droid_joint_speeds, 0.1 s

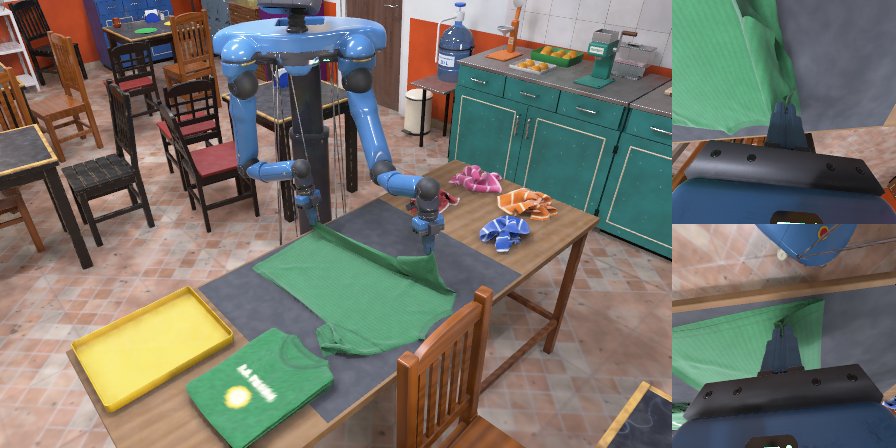R joints -52 -12 124 -1 -99 6, 284 28 866, 15 16 -97, -71 70 1, 3. L joints 24 32 82 0 -106 -1, 595 437 949, 12 6 -99, -39 92 1, 3. Torso joints 700. Base. Camera 1965 187 1981, -83 -3 -56, -2 100 -3

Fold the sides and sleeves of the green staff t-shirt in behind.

[0.12, -0.03, 0.01, 0.06, 0.03, -0.10, 1.00, -0.07, 0.02, -0.04, -0.04, 0.01, 0.05, 1.00, 0.000, -0.006, 0.007, 0.00]
